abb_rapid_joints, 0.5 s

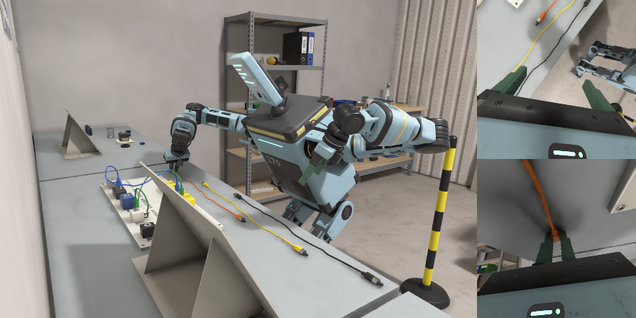R joints 140 51 -113 114 -100 105 -31, 477 -363 876, 0 -54 -84, 100 0 0, 16. L joints 89 116 -35 127 -44 80 -44, 313 393 1035, 20 -43 -88, -90 -43 1, 110. Torso joints 327. Base. Camera 1016 1109 1354, -51 -82 -27, -85 52 1
T_ROB_R: MoveAbsJ [139.9,51.5,-113.4,113.9,-100.3,105.1,-30.7], vmax, fine, tool0;
T_ROB_R: g_MoveTo 15.7;
T_ROB_L: MoveAbsJ [89.1,116.2,-35.2,126.9,-44.1,80.2,-44.5], vmax, fine, tool0;
T_ROB_L: g_MoveTo 110.0;
Set_torso [327.2];
Set_base [0.0,0.0,0.0];

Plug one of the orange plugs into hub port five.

T_ROB_R: MoveAbsJ [149.8,52.3,-112.8,113.5,-92.3,106.4,-28.1], vmax, fine, tool0;
T_ROB_R: g_MoveTo 0.0;
T_ROB_L: MoveAbsJ [89.0,116.2,-35.1,126.9,-44.1,80.2,-44.4], vmax, fine, tool0;
Set_base [-0.1,0.0,0.0];
